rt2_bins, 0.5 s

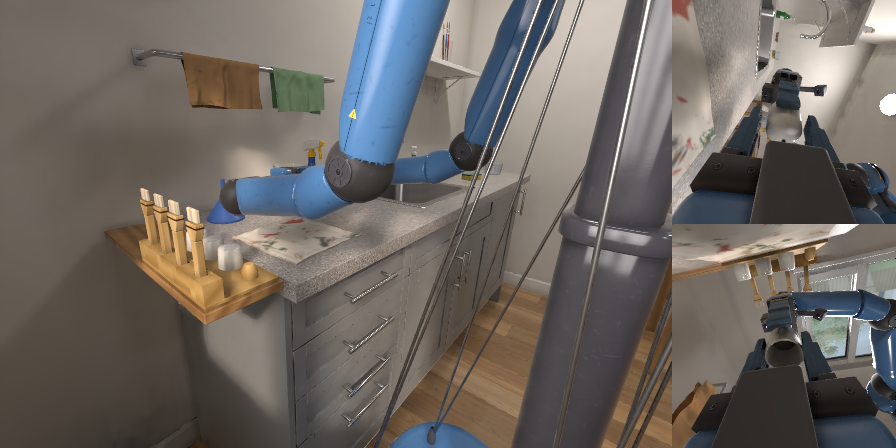R 478 4 1050, -1 100 0, -100 -1 0, 48. L 478 13 1049, 2 -100 0, 0 0 100, 63. Base. Camera -110 573 1199, 64 -70 -31, -74 -68 1

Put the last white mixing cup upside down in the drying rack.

0 128 128 128 128 128 128 135 128 128 128 128 128 128 107 128 128 128
